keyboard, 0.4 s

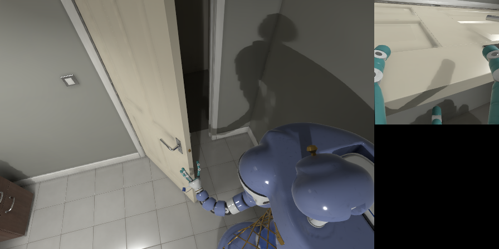R -97 1352 654, -45 -36 82, 59 -81 -4, 142, tips 0 -82 147, 71 41 146, -71 41 147. Camera 2123, -6 79 61, 100 7 0

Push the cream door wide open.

> a11 f4 w2 q3
